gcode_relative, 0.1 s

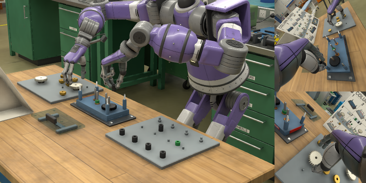R 479 -234 62, 1 0 -100, 96 27 1, 67, tips 15 5 124, 24 87 125, 6 87 126, -10 41 66. L 529 101 141, 2 -2 -100, -44 90 -3, 8, tips 16 -35 124, 24 -58 125, 6 -58 126, -10 -43 56. Base. Camera 1408 1311 662, -59 -73 -34, -78 63 1

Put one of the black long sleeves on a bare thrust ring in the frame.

T1 G91 G1 X0.0 Y0.0 Z0.0 A0.0 B0.0 C0.0 S67.5
T2 G91 G1 X-3.5 Y-23.3 Z-0.3 A0.1 B0.1 C-0.7 S0.0
